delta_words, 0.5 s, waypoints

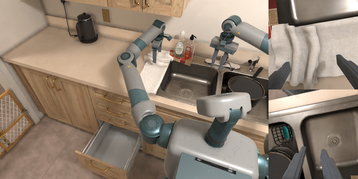R 469 694 872, 1 100 1, -75 0 67, 36. L 156 827 1170, 4 99 16, -37 16 -91, 110. Camera 1834, -1 71 70, 100 2 0

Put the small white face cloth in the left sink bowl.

R left 23 down 12 near 82 cw 15 tipleft 1 L right 19 down 43 away 33 tipnear 3 tipleft 1
